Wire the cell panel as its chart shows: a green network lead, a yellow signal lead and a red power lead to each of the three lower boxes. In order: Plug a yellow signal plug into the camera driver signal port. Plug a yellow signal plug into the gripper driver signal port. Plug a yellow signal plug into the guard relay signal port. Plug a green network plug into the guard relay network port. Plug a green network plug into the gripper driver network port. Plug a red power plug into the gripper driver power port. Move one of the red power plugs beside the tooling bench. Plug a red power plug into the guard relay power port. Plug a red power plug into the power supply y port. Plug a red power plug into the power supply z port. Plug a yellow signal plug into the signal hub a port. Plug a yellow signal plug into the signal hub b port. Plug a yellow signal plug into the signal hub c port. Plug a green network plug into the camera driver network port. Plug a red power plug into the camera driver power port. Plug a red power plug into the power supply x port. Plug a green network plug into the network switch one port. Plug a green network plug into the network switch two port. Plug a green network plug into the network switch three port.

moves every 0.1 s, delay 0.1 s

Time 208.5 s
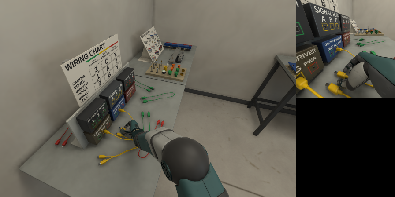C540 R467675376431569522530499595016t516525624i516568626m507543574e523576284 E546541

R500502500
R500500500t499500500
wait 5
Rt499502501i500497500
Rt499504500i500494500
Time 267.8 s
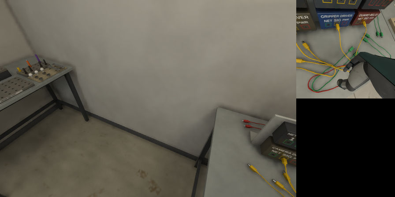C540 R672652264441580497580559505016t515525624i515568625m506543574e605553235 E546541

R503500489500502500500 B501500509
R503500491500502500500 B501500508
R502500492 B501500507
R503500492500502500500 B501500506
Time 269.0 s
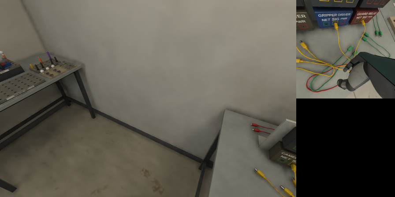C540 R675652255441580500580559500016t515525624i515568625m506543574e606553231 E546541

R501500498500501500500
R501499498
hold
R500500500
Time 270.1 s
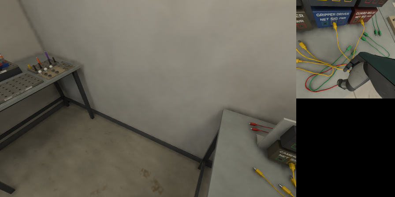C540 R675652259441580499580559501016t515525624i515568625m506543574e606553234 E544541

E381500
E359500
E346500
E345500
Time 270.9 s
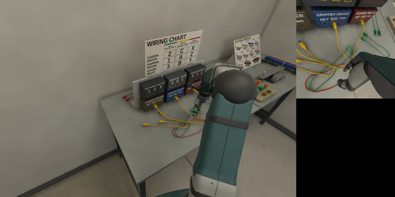C540 R561652392472580448538559571016t515525624i515568625m506543574e549553320 E483541

hold
hold
hold
hold
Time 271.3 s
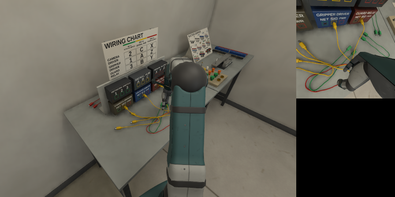C540 R526652401483580443523559577016t515525624i515568625m506543574e529553327 E472541

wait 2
R502500505502500500500
R504500510503499500500
R506500518506498500500
R508499524508498499500
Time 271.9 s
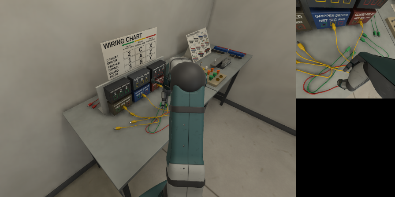C540 R526652403483582445522558579016t515525624i515568625m506543574e529554328 E471541

R510499529510498499500
R511500532510497499500
R512501535511497498500
R513501536512497498500
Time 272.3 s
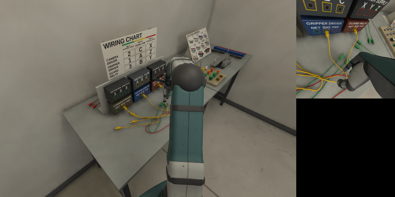C540 R530652415486588455520547586016t515525624i515568625m506543574e530557332 E471541

R512501536512497498500
R511501536512497498500
R511502537512497498500
R512503536512497497500
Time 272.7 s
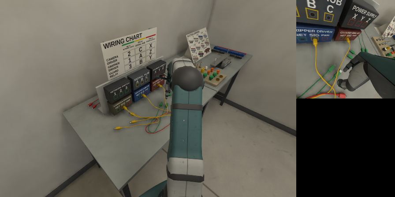C540 R535653430490595469517532593016t515525624i515568625m506543574e532562337 E471541

R513504535511497497500
R513505535511498497500
R512508535512498497500
R512511534512498497500
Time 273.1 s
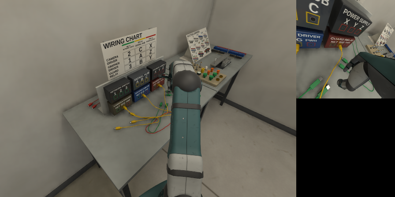C540 R540654446495599484514517598016t515525624i515568625m506543574e534569343 E471541

R509517529511498497500
R506522523509498498500
R502527514506499499500
R500528506
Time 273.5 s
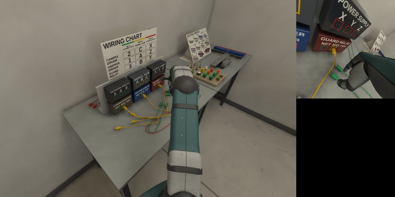C540 R544661459499600498512502599016t515525624i515568625m506543574e535577348 E471541

R499523501
R499515500500500500500
R499507500
R500503500
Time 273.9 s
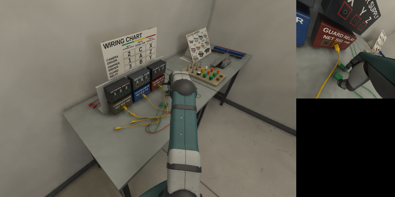C540 R544670461500600500512500599016t515525624i515568625m506543574e535582351 E471541

hold
hold
R500500499
R499502499
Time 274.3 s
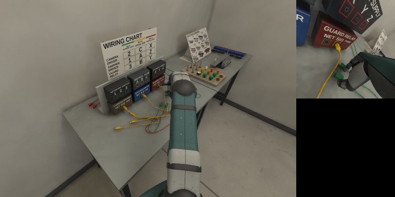C540 R544671461500600500512500599016t515525624i515568625m506543574e535583351 E471541

R499505499
R500506499
R501506499
R501505499
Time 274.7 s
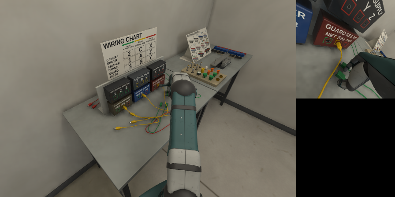C540 R544673460500600500511500599016t515525624i515568625m506543574e535583351 E471541

R500504499
hold
R499501500
R500501500
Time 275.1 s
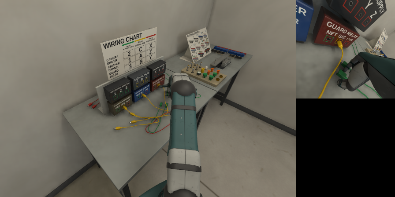C540 R544674460500600500512500599016t515525624i515568625m506543574e536583352 E471541

R500502500
R500502500
R500502500
R500500500
hold
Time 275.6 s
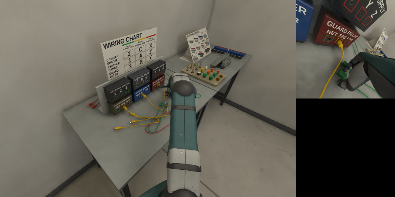C540 R544675460500600500512500599016t515525624i515568625m506543574e536584352 E471541

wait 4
Rt500503500i500496500
hold
Ri500496500
Rt500503500i500496500
Ri500496500
Rt499503501i500495500
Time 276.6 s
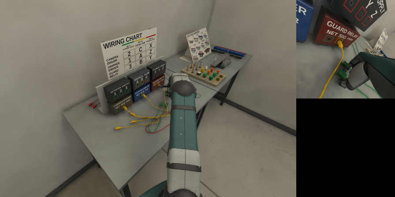C540 R544675460500600500512500599011t516528624i515564625m506543574e536584352 E471541

Rt499503501i500495500
Rt500504500i501495500
Rt500505500i501494500
Rt500503499i500497499
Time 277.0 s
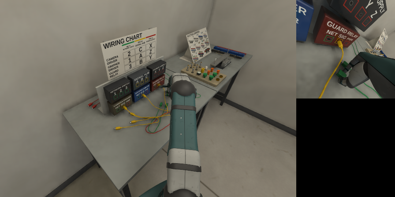C540 R544674460500600500512500599006t515531625i516560626m506543574e536584352 E471541

Rt501507498i501493497m500500498
Rt501511497i502490496m500500497
Ri502490496m500500497
Rt501511497i502490497m500500497
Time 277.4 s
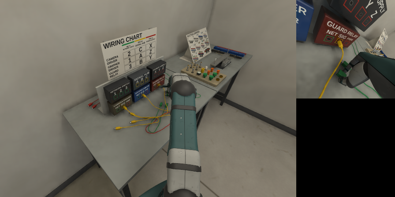C540 R544675460500600500512500599004t515532625i516558625m506544573e536584352 E471541

Rm500500497
Rm500500497
hold
Rm500500497
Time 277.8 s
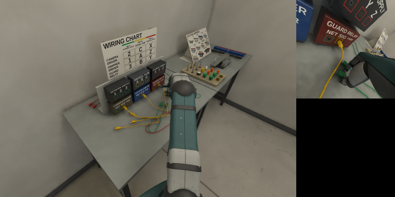C540 R544675460500600500512500599004t515532625i517558625m506544568e536584352 E471541

hold
R500500500500501501500
R500500500500502502500m500500497
R500500500500504503500
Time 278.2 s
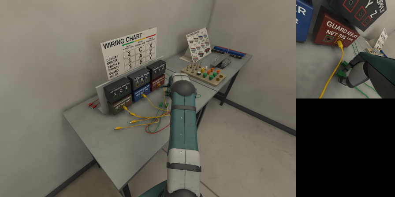C540 R544674460499600500513500599004t515532624i517558626m506544566e536584352 E471541

R501500499501507505500
R501500499501509506500m500501498
R501500499502510507500
R501500499502511508500
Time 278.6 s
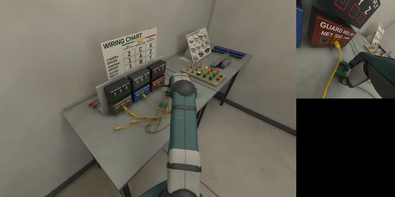C540 R544674460492600502523500597004t515533624i517559626m506545563e536583351 E471541

R502499498502512508500
R502500498503511508500
R501500498503511508500
R501500498504511508500t503511497
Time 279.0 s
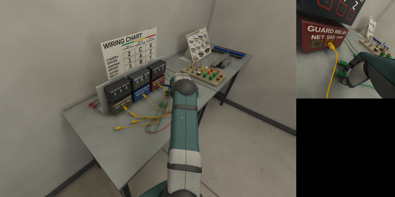C540 R544674459481598508538500592004t515533624i517559626m506545562e536581351 E471541

R501501498504511508500
R501501498504511508500
R501501498505511508500
R501501498505510508500
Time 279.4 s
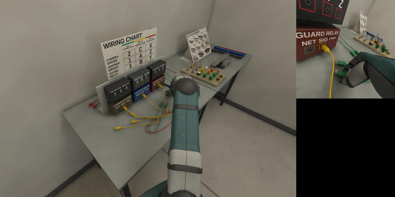C540 R544674459471594517552501585004t516533624i517559626m506545562e537580349 E471541

R502501498506510508500
R502501498506510508500
R501501497507510508500
R500501497507509508500
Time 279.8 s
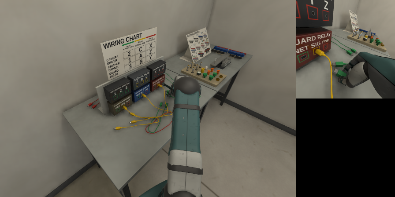C540 R544674459464588530564500577004t516533624i517559626m506545562e537578348 E471541

R500502496508509508500
R501502497508509508500
R501502497508508508500
R500502498508507508500
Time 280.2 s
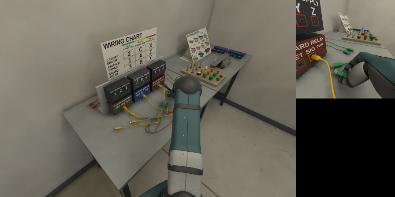C540 R544674458459579544573501568004t516533624i517559626m506545562e537576348 E471541

R500502498508506507500
R500502499507505506500
R501502499505504504500
R501501499503502503500
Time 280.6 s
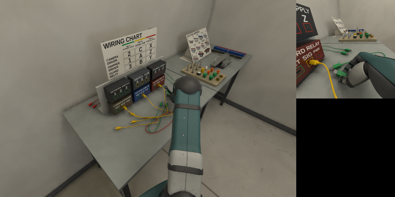C540 R544674458456570556579501562004t516533624i517559626m506545562e537577348 E471541

R501501499502501501500
R500501500
hold
hold
